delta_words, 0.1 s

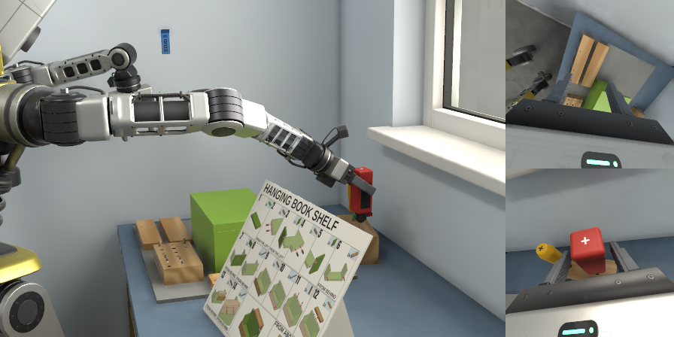R 253 431 1692, 76 57 30, 36 0 -93, 72. L -316 317 1887, 11 98 14, 90 -15 40, 64. Base. Camera 613, -1 22 98, 100 3 0

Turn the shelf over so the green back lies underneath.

R left 19 up 18 near 8 tipaway 0 L right 0 B500500500
